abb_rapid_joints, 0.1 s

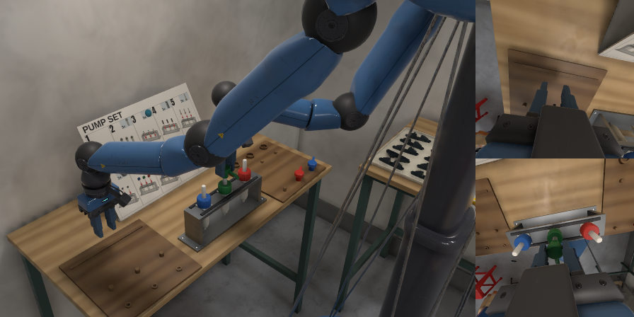R joints -40 17 86 0 -103 40, 431 82 984, 0 0 -100, 0 -100 0, 30. L joints 20 32 44 0 -76 -20, 573 394 888, 0 0 -100, 0 -100 0, 30. Torso joints 845. Base. Camera -261 859 1710, 53 -64 -55, -76 -65 2
T_ROB_R: MoveAbsJ [-40.3,16.9,86.0,0.1,-102.6,40.5], vmax, fine, tool0;
T_ROB_R: g_MoveTo 30.4;
T_ROB_L: MoveAbsJ [20.0,32.1,44.4,0.1,-76.5,-20.2], vmax, fine, tool0;
T_ROB_L: g_MoveTo 29.6;
Set_torso [844.9];
Set_base [0.0,0.0,0.0];

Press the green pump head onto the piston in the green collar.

T_ROB_R: MoveAbsJ [-40.2,17.2,85.8,0.4,-103.1,40.5], vmax, fine, tool0;
T_ROB_R: g_MoveTo 20.7;
T_ROB_L: MoveAbsJ [20.0,32.2,44.1,0.1,-76.3,-20.2], vmax, fine, tool0;
Set_base [-0.1,-0.2,0.0];
